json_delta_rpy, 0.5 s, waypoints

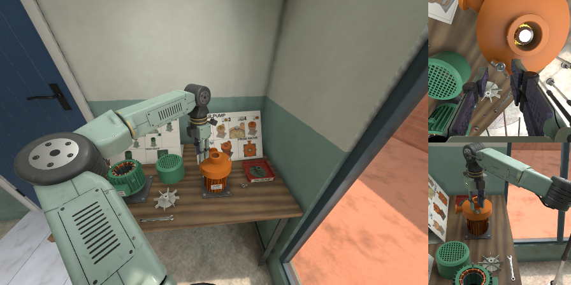R 731 -48 218, 0 0 -100, -87 -49 0, 34. Base. Camera 243 -16 599, 82 -15 -56, -18 -98 0

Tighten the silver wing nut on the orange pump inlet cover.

{"arm": {"position": {"x": 0.0, "y": -0.2, "z": -13.5}, "rotation": {"roll": 0.1, "pitch": 0.0, "yaw": 3.5}}, "base": {"forward": -0.1, "left": 0.0, "turn_left": 0.0}}
